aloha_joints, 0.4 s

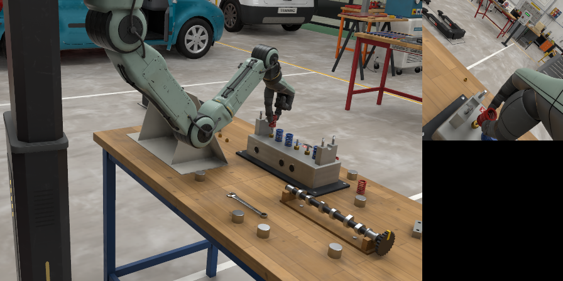R joints -18 35 95 3 -93 -3, 711 238 1023, 0 1 -100, 92 38 0, 10, tips 19 34 149, 21 72 150, 8 54 76, -13 52 67. Torso joints 656. Base. Camera -232 -1195 1549, 41 84 -35, 91 -42 7
[-0.315, 0.616, 1.657, 0.053, -1.625, -0.055, 0.08, 0.019, 0.034, 0.149, 0.021, 0.072, 0.150, 0.008, 0.054, 0.076, -0.013, 0.052, 0.067, 0.656, 0.000, 0.000, 0.000]

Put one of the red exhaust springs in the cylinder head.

[-0.317, 0.587, 1.633, 0.051, -1.572, -0.056, 0.00, 0.022, 0.054, 0.143, 0.024, 0.053, 0.143, 0.008, 0.053, 0.076, -0.013, 0.051, 0.067, 0.656, 0.000, 0.000, 0.000]
